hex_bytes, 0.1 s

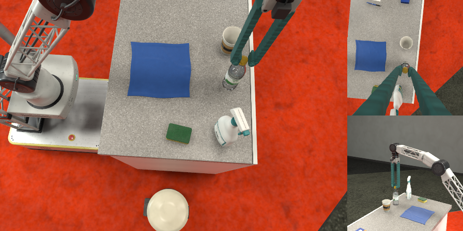R 256 733 422, 0 100 0, 100 0 -8, 29. Camera 962, 1 96 28, 100 -1 0

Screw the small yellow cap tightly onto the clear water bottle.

7FD7FA81A7F98028F1E75
